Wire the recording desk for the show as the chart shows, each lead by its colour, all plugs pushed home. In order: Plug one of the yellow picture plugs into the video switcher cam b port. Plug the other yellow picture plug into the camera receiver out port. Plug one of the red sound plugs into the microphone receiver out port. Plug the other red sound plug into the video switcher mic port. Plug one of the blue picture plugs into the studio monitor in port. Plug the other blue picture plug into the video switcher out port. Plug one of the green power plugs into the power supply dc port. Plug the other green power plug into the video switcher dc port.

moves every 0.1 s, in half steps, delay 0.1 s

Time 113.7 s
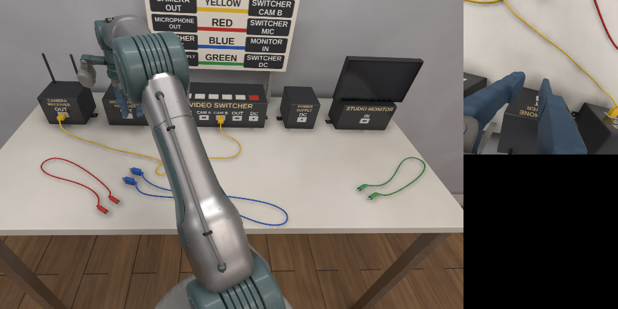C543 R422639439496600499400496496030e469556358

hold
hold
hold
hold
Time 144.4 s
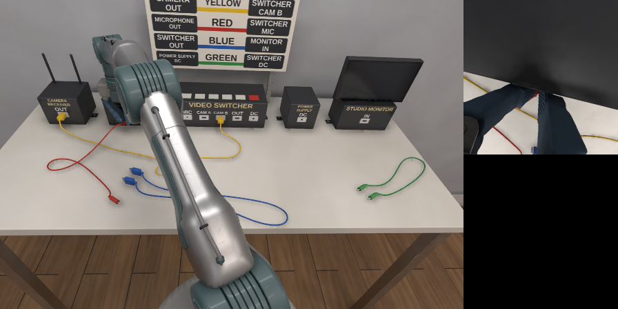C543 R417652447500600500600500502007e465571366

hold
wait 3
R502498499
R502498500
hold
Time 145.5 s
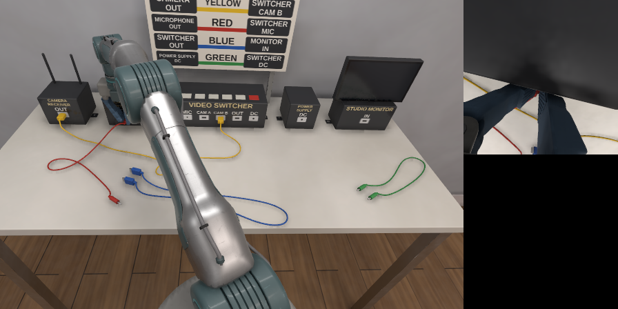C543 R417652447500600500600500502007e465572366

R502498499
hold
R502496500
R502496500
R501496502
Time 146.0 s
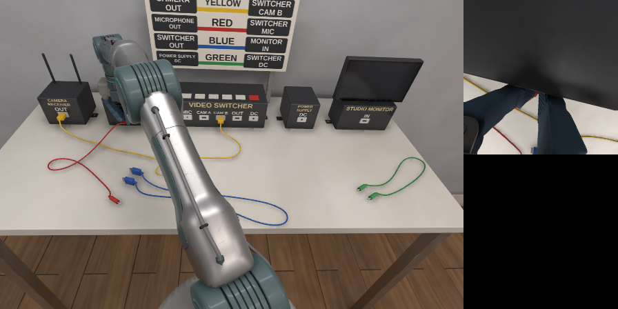C543 R417652447500600500600500502007e465572366

hold
R501496502
hold
R501496502
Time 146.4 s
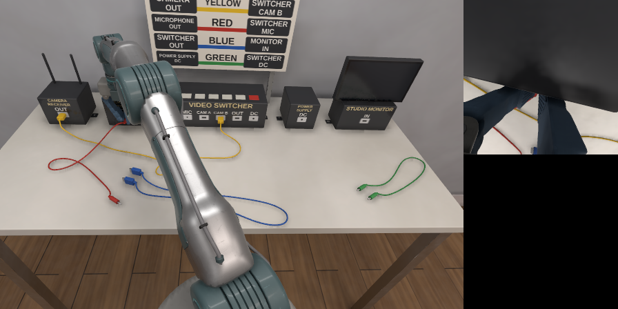C543 R417652448500600500600500502007e465573367

R501496502500498500500
hold
R501496502500500500500
hold
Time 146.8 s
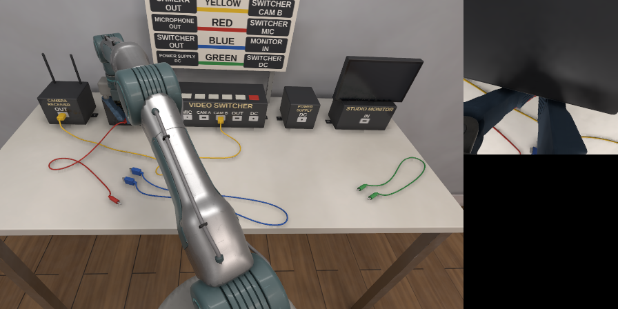C543 R417652448500600499600500503007e465574367

hold
R502496500500500500500
R500496498
hold
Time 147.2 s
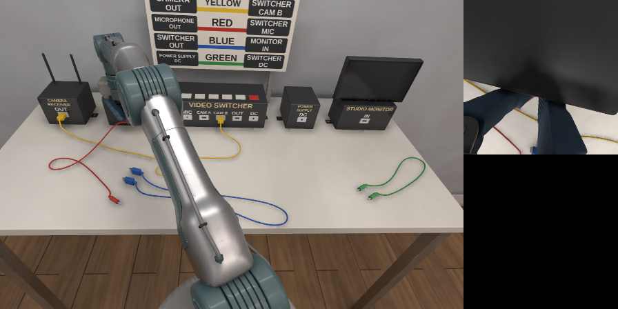C543 R417652449500600499600500503007e464575368

hold
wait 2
R502498499502500500508
hold
R500496498500500500500
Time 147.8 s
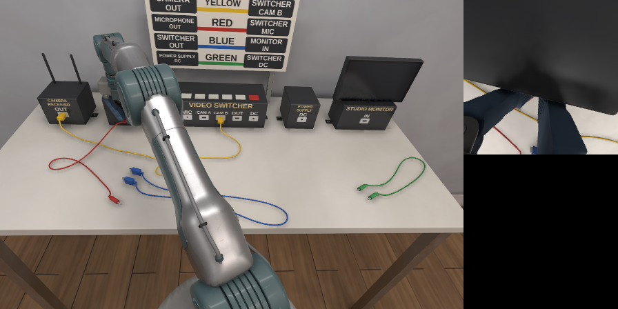C543 R417652449500600499600500503007e464574368

hold
R501496496
R503496497502500500500
R503496495504498501500
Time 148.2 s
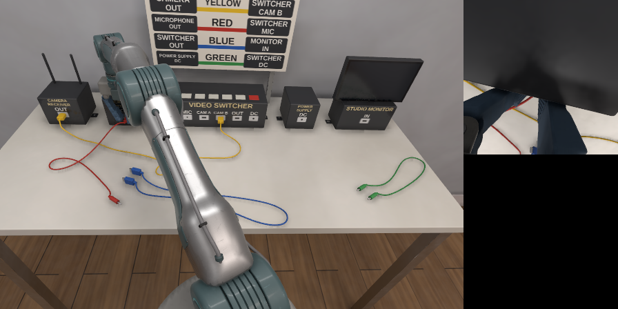C543 R417652449500600499600500503015e464575368

R503498495
R504500493
R502502492
R501500488
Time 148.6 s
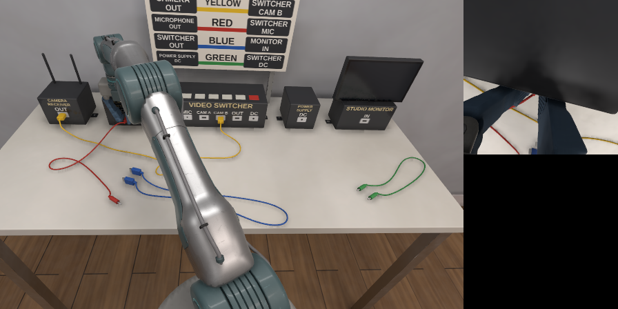C543 R418652448500600500600500504015e465572367

R501500488
R500500492
hold
R501500496
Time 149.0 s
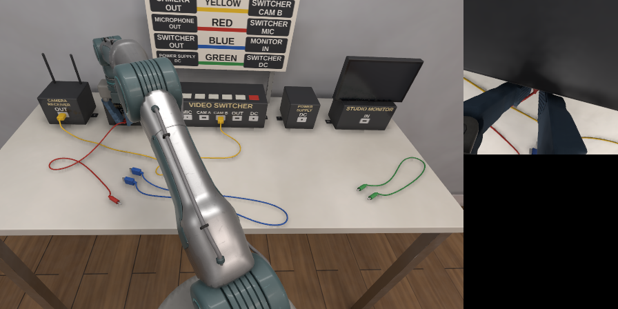C543 R418653447500600500600500504015e465570366

R501498496500500500485
R501496496
hold
hold
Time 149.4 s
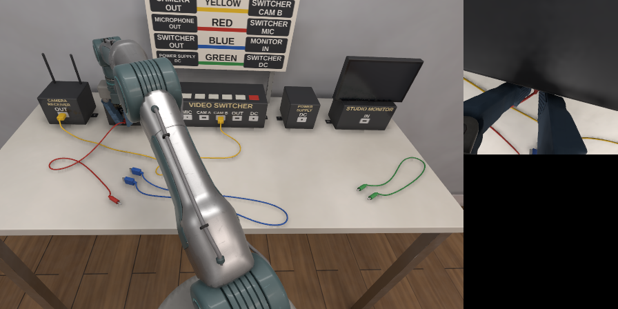C543 R417653446500600500600500504012e465571366

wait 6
R503494497
hold
hold
hold
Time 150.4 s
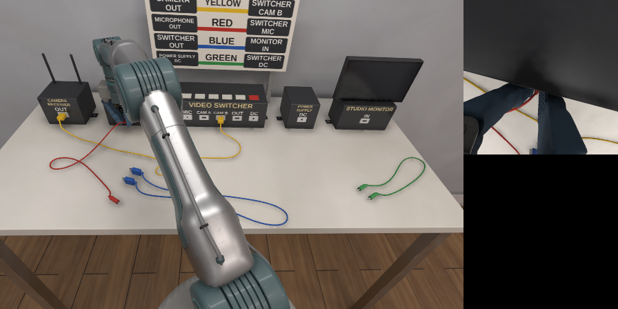C543 R417653446500600500600500504010e465570366

hold
R502494499
hold
R504494501
R503494503
hold
R503494505
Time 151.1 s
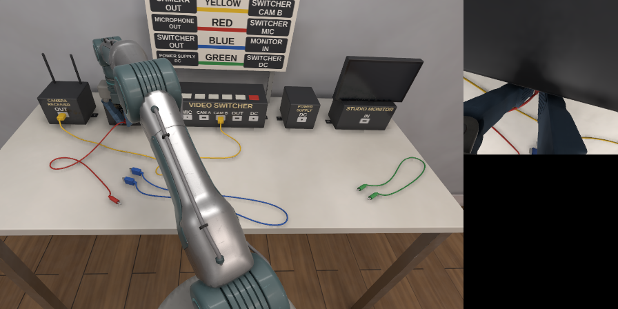C543 R417653446500600499600500504010e465571366

R502494507
hold
R502494507
R502494509
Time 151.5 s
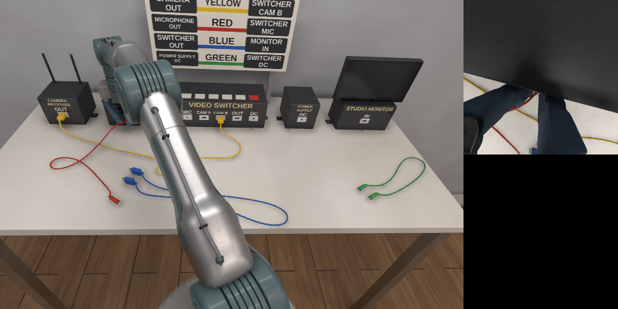C543 R417653447500600499600500504010e465572366

hold
R502496509
hold
R502496507
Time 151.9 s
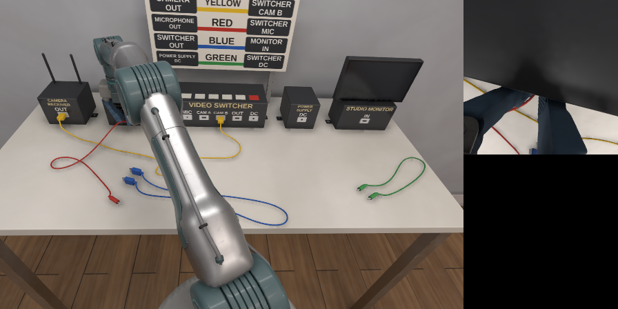C543 R417653448500600499600500504010e465573367

hold
R502494507
R502494509
R502496509
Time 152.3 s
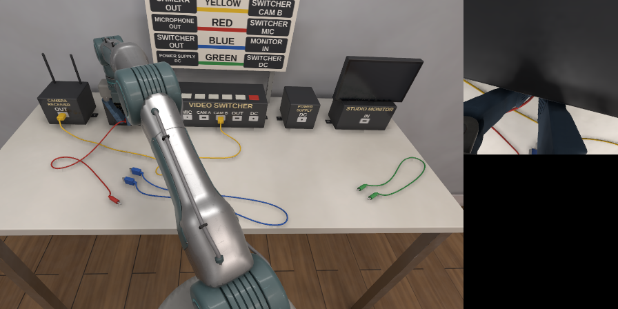C543 R417653448500600499600500504010e465574367

R501496511
hold
R501496513
hold
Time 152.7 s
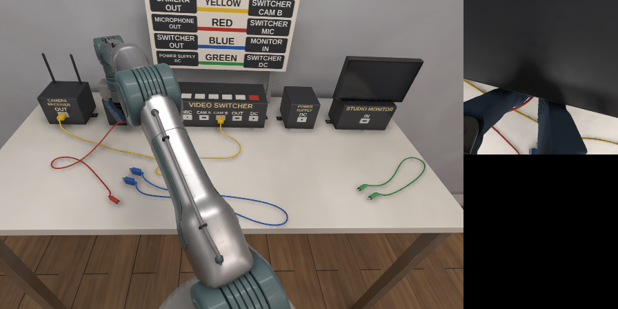C543 R417653448500600499600500504010e464574368

R500498498502500500500
hold
hold
R502496500
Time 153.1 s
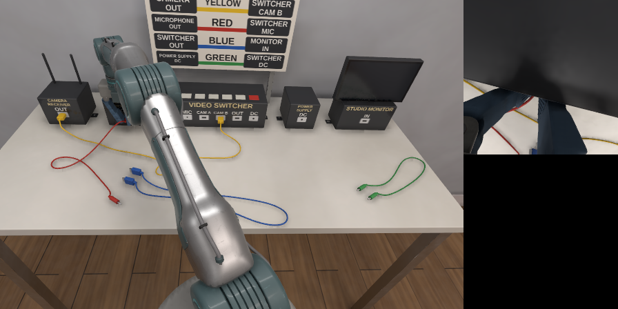C543 R417653448500600499600500504010e465573367

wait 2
R502496499504500501500
R501496496
R501496494
hold
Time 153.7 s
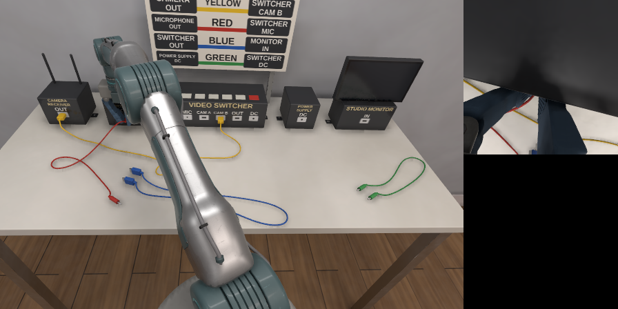C543 R417653448500600501600500504010e465572366

hold
R502494492
hold
hold
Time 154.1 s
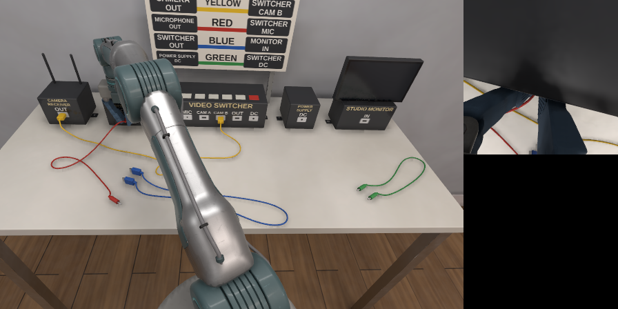C543 R417653448500600501600500504010e465571366

hold
R501494494
R501494496500500500515
R501494496500500500509
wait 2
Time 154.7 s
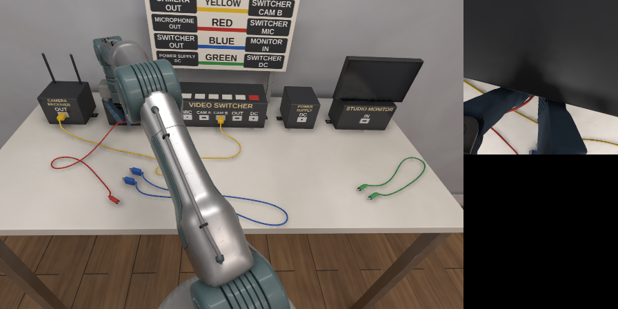C543 R417653448500600501600500504010e465572366

hold
R503498497
hold
R505494497
